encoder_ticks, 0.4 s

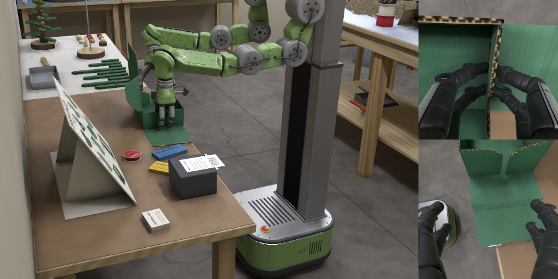R joints 22 -9 75 32 91 -129 45, 534 -199 891, 15 67 -73, 98 -20 1, 121, tips 19 -70 147, 18 67 147, -18 67 147, -18 -66 147. L joints -7 15 56 31 44 -123 -46, 607 133 855, 4 -2 -100, 9 100 -1, 0, tips 18 8 143, 18 -4 143, -18 -6 143, -18 7 143. Torso joints 676. Base. Camera 1093 1733 1574, -35 -84 -42, -92 38 1
2300,1946,2907,2418,3081,575,2558,121,19,-70,147,18,67,147,-18,67,147,-18,-66,147,1974,2218,2686,2398,2544,645,1530,0,18,8,143,18,-4,143,-18,-6,143,-18,7,143,676,0,0,2048

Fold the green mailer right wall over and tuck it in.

2398,1688,2980,2592,3124,634,2557,92,19,-57,147,18,49,147,-18,48,147,-18,-47,147,1974,2221,2672,2398,2538,658,1521,0,18,-15,130,18,27,121,-18,27,120,-18,-26,120,675,0,0,2048
